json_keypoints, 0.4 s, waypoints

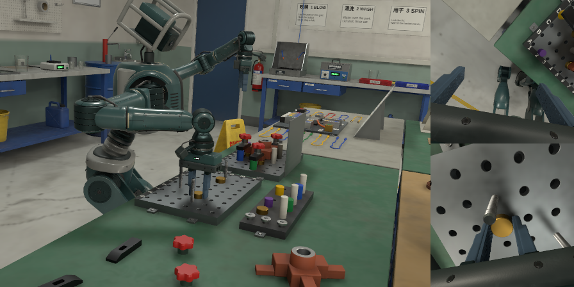R 213 -511 36, 0 0 -100, -88 48 0, 31. L 425 225 264, 0 0 -100, 0 -100 0, 110. Base. Camera 139 -1678 467, 9 97 -24, 99 -8 7
{"right": {"points": [213.0, -510.8, 155.9, 235.6, -523.3, 35.9, 190.5, -498.7, 35.9]}, "left": {"points": [424.7, 225.2, 383.6, 424.7, 160.2, 263.6, 424.6, 290.2, 263.5]}, "base": [0.0, 0.0, 0.000]}

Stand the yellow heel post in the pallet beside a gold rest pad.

{"right": {"points": [213.2, -511.3, 161.8, 241.1, -526.2, 41.7, 184.8, -495.6, 41.9]}, "left": {"points": [424.6, 225.4, 383.4, 424.6, 160.3, 263.5, 424.5, 290.3, 263.4]}, "base": [0.1, 0.1, -0.001]}
